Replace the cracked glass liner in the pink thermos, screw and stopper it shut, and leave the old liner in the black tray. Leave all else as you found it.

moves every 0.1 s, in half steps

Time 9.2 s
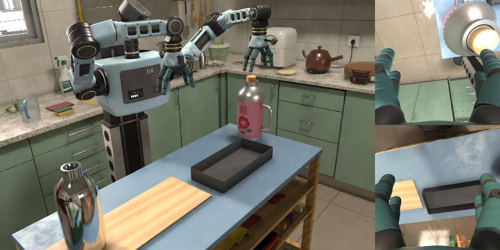C522 R485581550500600500580500560112t519434631i519566631m481566631r481434631e413531523 L574578608500600500420500439112t519566631i519434631m481434631r481566631e532538670

R496500499 L496498501
R496496501 L496494499
R496484501e502486500 L496484499e500486498
R498468502e502468500 L496468499e500468498
R498450502e502452500 L498450502e500452498
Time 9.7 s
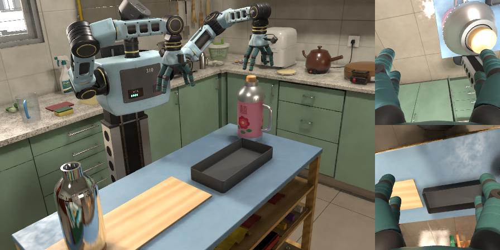C522 R485579550500600500580500561112t519434631i519566631m481566631r481434631e413530523 L574576607500600500420500439112t519566631i519434631m481434631r481566631e531536670

R496438501e502444502 L496436501e501444496
R496434501e502444502 L496434501e501442496
R496436499e502444502 L496434501e501442496
R498442500e502446500 L498440502e500444498
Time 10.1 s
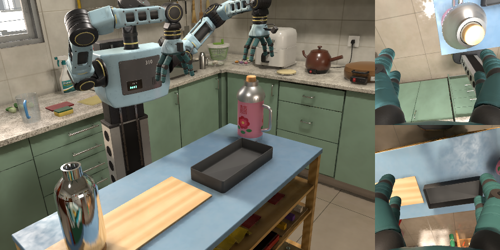C522 R485569550500600500580500561112t519434631i519566631m481566631r481434631e413520523 L574565608500600500420500439112t519566631i519434631m481434631r481566631e531527670

R498446500e502446500 L498444500e500444498
R498446500e502446500 L498446500e500446498
R496446501e502448500 L496446499e500446498
R496446501e502448498 L496446501e500448500
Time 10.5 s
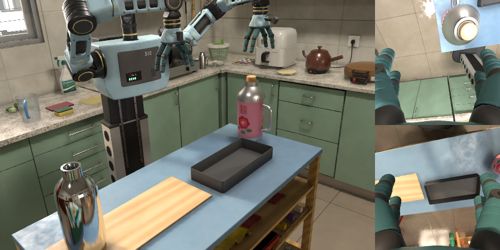C522 R485560550500600500580500561112t519434631i519566631m481566631r481434631e414511524 L574556608500600500420500439112t519566631i519434631m481434631r481566631e531518669

R496446501e502448498 L496446501e500446500
R496452499e502448498 L496450501e502448500
R496462499e501452496 L496460501e504454503
hold
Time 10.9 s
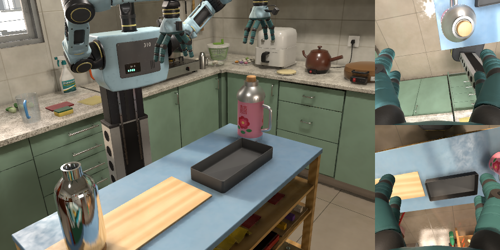C522 R485552550500600500580500561112t519434631i519566631m481566631r481434631e414503523 L574548608500600500420500439112t519566631i519434631m481434631r481566631e531509670

hold
hold
hold
B500500501
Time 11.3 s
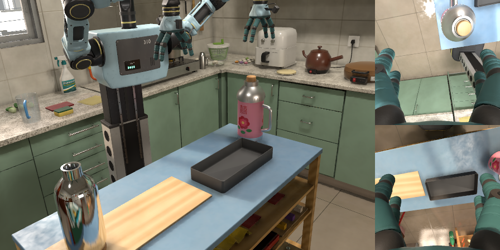C522 R485551550500600500580500561112t519434631i519566631m481566631r481434631e414501523 L574547608500600500420500439112t519566631i519434631m481434631r481566631e532508670

B499498508
B496494522
B493489538
B491486552
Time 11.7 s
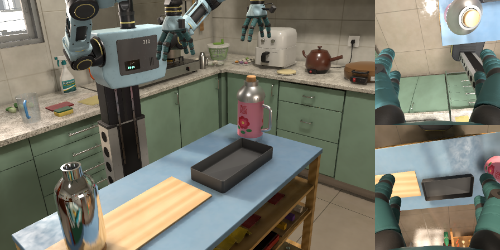C522 R487551554500600500575500566112t519434631i519566631m481566631r481434631e416501522 L571547618500600500425500433112t519566631i519434631m481434631r481566631e526508676

L492496503 B489483563
B488480571
B488479574
B488479573
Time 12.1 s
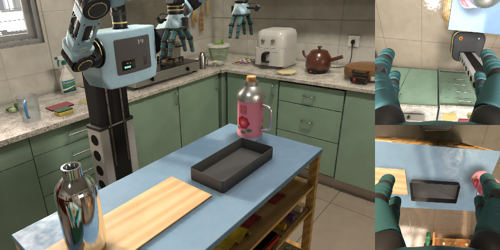C522 R489550566500600500560500580112t519434631i519566631m481566631r481434631e426501520 L558547646500600500440500420112t519566631i519434631m481434631r481566631e503508692

B489481569
B490483561
B492487549
B494491535
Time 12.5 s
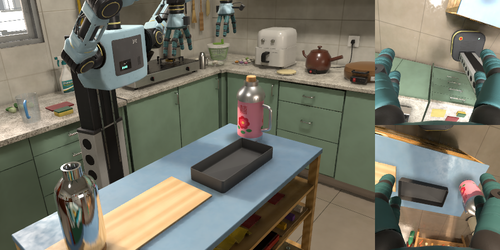C522 R488550575500600500546500589112t519434631i519566631m481566631r481434631e435501520 L544547665500600500454500411112t519566631i519434631m481434631r481566631e481508703

B497495519
hold
hold
hold
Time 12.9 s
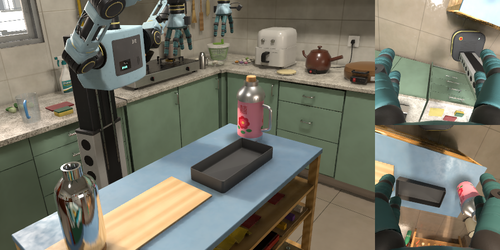C522 R489551576500600500544500590112t519434631i519566631m481566631r481434631e437501520 L542547668500600500456500410112t519566631i519434631m481434631r481566631e477508704

hold
hold
hold
Lt500506498i500495498m500495498r500505498
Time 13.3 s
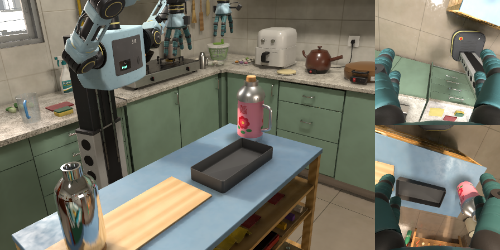C522 R489550576500600500544500590112t519434631i519566631m481566631r481434631e437501520 L542547668500600500456500410112t519566631i519434631m481434631r481566631e476508704

Lt500515492i500485492m500485492r500515492
Lt500523486i500476486m500476486r500524486
Lt500522484i500477484m500477484r500523484
Li500484488m500484488r500516488
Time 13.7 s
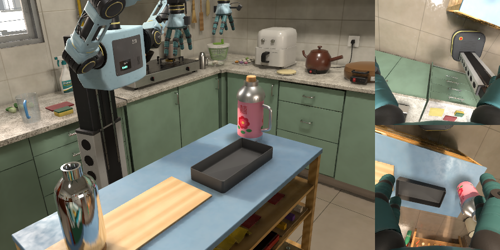C522 R489551576500600500544500590112t519434631i519566631m481566631r481434631e437501520 L542547667500600500456500410112t519591616i519411618m481411618r481589618e476508704

hold
hold
hold
L509520491494488497500t500492506i500507505m500507505r500493505
L523546483484476496500t500487508i500513508m500513508r500487508
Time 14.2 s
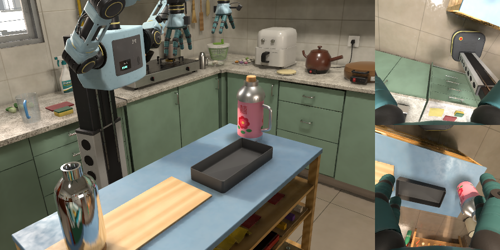C522 R489550576500600500544500590112t519434631i519566631m481566631r481434631e437501520 L542548667500600499457500410112t519592615i519407614m481407614r481593614e477508704

L540582474473458492500
L552606463465444491500t500495503i500504502m500504502r500496502
L555624454456432494500t500498501i500503502m500503502r500497502
L553630445452426495500t500496503i500504503m500504503r500496503
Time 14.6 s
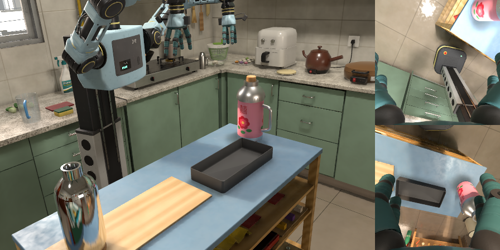C522 R489550576500600500544500590112t519434631i519566631m481566631r481434631e437501520 L551563662506598483484484403112t519581622i519417621m481417621r481583621e480515708

L544630436447424500500t500499500i500503501m500503501r500497501
L534626430445422504500t500495502i500506503m500506503r500494503e515564524
L525620427442422510500t500501499i500500499m500500499r500500499e513562520
L517612426439424513500t500502499e512556516
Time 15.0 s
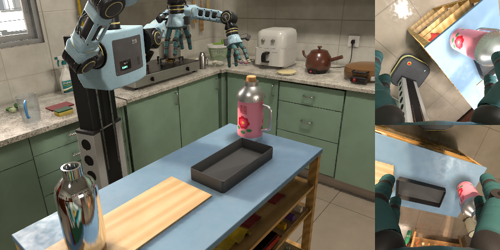C522 R489550576500600500544500590112t519434631i519566631m481566631r481434631e437501520 L558585651517590460526457414112t519577623i519422623m481422623r481578623e483525712

L507602424437426517500e512558514
L499592425436428521500
L489584426436430525500
L482574427435432529500
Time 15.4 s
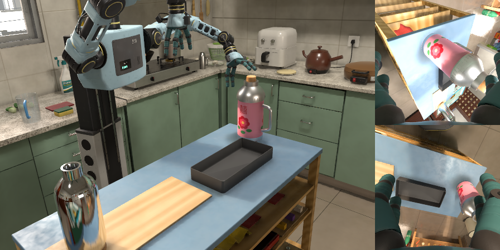C522 R489550576500600500544500590112t519434631i519566631m481566631r481434631e437501520 L560601638529574440561437452112t519580622i519420622m481420622r481580622e485534714

L476564428435434533500
L472556429434436535500
L467550435432440539500
L465542438434444539500
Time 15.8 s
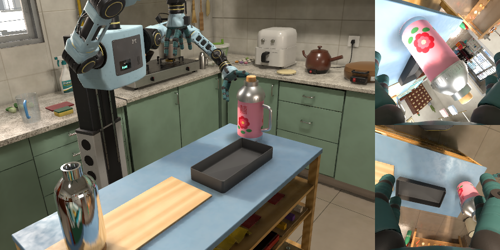C522 R489550576500600500544500590112t519434631i519566631m481566631r481434631e437501520 L557610627539558429580440495112t519580622i519420622m481420622r481580622e487544714

L465532448440452536500
L466522459449460531500
L468516467454466528500e492552499
L466510469452466527500e488554500
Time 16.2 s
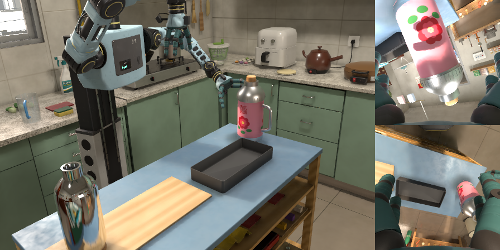C522 R489550576500600500544500590112t519434631i519566631m481566631r481434631e437501520 L552615619550542424586463535112t519580622i519420622m481420622r481580622e486555715

L464508468449466531500
L466506471451468529500
L471506478460474524500
L480502485473482516500
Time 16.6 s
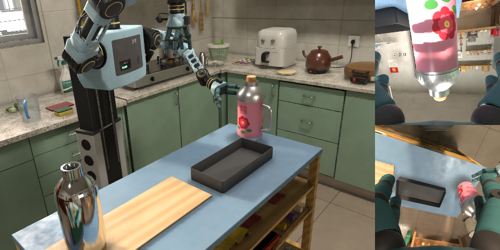C522 R489550576500600500544500590112t519434631i519566631m481566631r481434631e437501520 L547616614559528425580493560112t519580622i519420622m481420622r481580622e483565715

L487500492
L493500495493496503500
L496498497
hold
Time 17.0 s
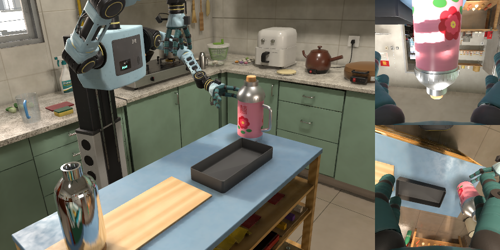C522 R489551576500600500544500590112t519434631i519566631m481566631r481434631e437501520 L546616612561526425577500564112t519580622i519420622m481420622r481580622e482568715

L498498500
hold
hold
L511504483t500496503i500504503m500504503r500496503
L526510463
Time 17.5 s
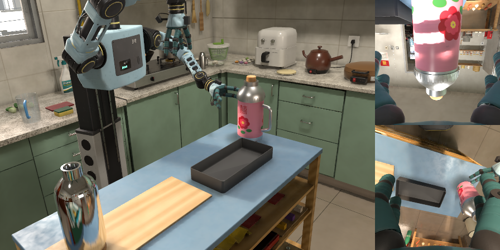C522 R489550576500600500544500590112t519434631i519566631m481566631r481434631e437501520 L546617612561526425577500564112t519580622i519420622m481420622r481579622e482568714

L543518440t500495503
L553522425t500496503i500503503m500503503r500497503
L559526416t500498501i500502501m500502501r500498501
L559524414t500490504i500514506m500514506r500486506
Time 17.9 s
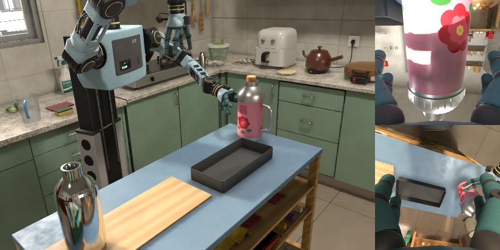C522 R489551576500600500544500590112t519434631i519566631m481566631r481434631e437501520 L557621600562525425577500564112t519574626i519425626m481425626r481575626e486581706

L549520424502502500500t500497502i500505503m500505503r500495503
L537514441t500492503i500513505m500513505r500487505
L521508465t500498502i500501502m500501502r500499502
Lt500505498i500494497m500494497r500506497
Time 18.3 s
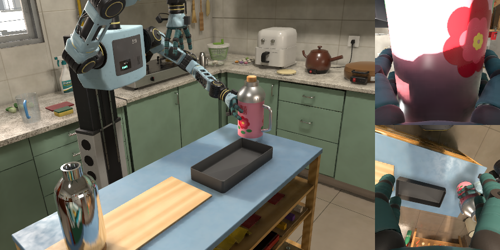C522 R489551576500600500544500590112t519434631i519566631m481566631r481434631e437501520 L563623591561525425578500563112t519567630i519435630m481434630r481567629e493586696

Li500491496m500491496r500508496
Lm500493496r500507496
Lm500497499r500503499
Lr500501500
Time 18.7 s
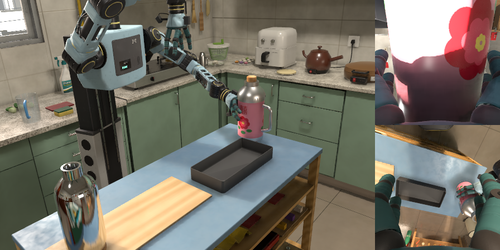C522 R489550576500600500544500590112t519434631i519566631m481566631r481434631e437501520 L563624590561526425578500563112t519574627i519426627m481425626r481575626e493586695

Lr500499501
Lm500501500
L496498501
hold
hold
L496498499
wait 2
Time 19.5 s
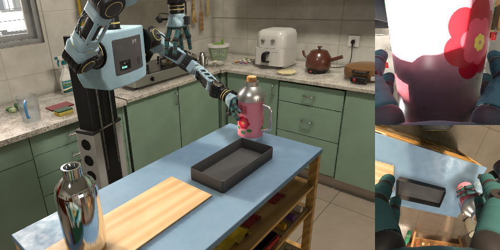C522 R489550576500600500544500590112t519434631i519566631m481566631r481434631e437501520 L563624590561526425578500563112t519574627i519426627m481426626r481574627e493586695

Lt500487505i500511505m500511505r500486505
hold
Lt500489503i500510504m500510504
Lt500498501i500508502m500504502r500504499
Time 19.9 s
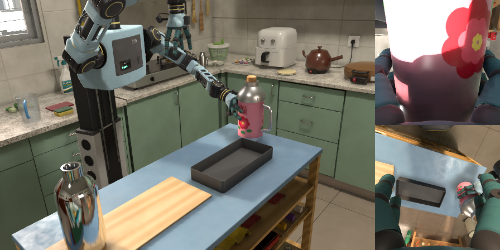C522 R489550576500600500544500590112t519434631i519566631m481566631r481434631e437501520 L563624591561526425578500563112t519563631i519436631m481433630r481566630e493586695

Lt500498501i500502501m500505502r500496502
Lt500488503i500515504m500519505r500479505
Lt500477505i500530505m500534506r500461506
Lt500469504i500542503m500546504r500451503
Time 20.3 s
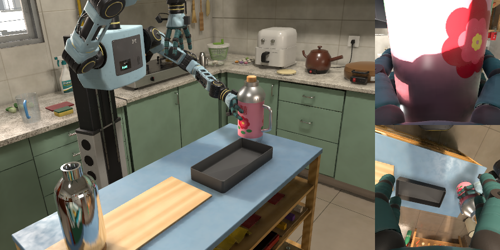C522 R489550576500600500544500590112t519434631i519566631m481566631r481434631e437501520 L563624591561526425578500563107t519562631i519438632m481435631r481563631e493586695

Li500542502r500454502
Lm500545503r500455502
Lt500472503
Lm500545503
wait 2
R500504498500498500500t500512500i500488500m500488500r500512500 L492484497
R507508495 L485472494500502500500
R515516494500494500500t500511500i500489500m500489500r500511500 L460464484500508500500
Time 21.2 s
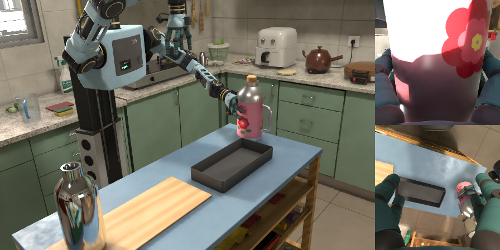C522 R490551576499600500543500590098t519443632i519558632m481558632r481442632e437501520 L562623590561526425578500563106t519561631i519439632m481436631r481563631e494585696

R520520491500492500500t500510499i500490499m500490499r500510499 L435466474500514500500
R526528490500488498500t500503501i500496501m500496501r500504501 L406472464500520500500
R532534487500484498500t500512501i500483501m500483501r500517501 L391480458498522498500
R540540486500482498500t500503500i500497500m500497500r500503500 L381488454498524500500
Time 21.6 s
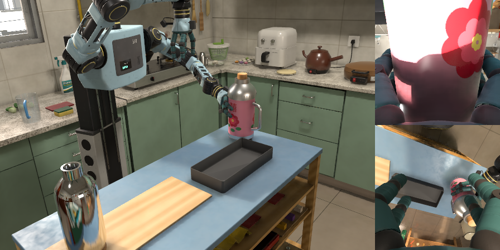C522 R494555575499600500538500593080t519452632i519548632m481548632r481452632e440503520 L550618585554526420583500556106t519561631i519439632m481436631r481563631e494582698

R547544485500482498500t500511499i500483499m500483499r500517499 L378494452498526500500
R549546485500482498500t500498499i500503499m500503499r500497499 L378496452500526500500
R547546485500482498500t500496499i500505499m500505499r500495499 L378496452500526500500
R545544484500482498500 L382498452500526500500
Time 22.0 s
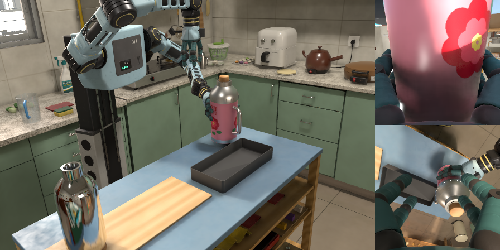C522 R503563572499600500528500596070t519456631i519542632m481542632r481458632e446508521 L530618577542526413590500544106t519561631i519439632m481436631r481563631e493584697

R542542486500482498500t500497500 L387502455500524500500
R538536487500484498500 L408512464500520500500
R532530490498486498500 L431518474498514500500
R523522493498490498500 L460524486
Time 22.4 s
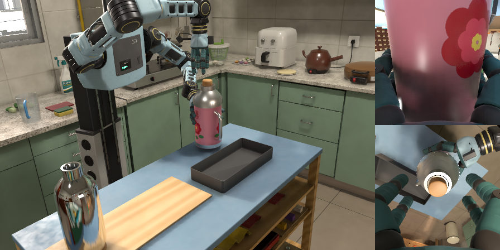C522 R510570570500600500518500598078t519453631i519547631m481547631r481453631e450513522 L514620570532526409594500533106t519561631i519439632m481436631r481563631e492588695

R515516494 L479522493
R507508497500496500500 L492516499500502500500
R500504498500498500500
hold
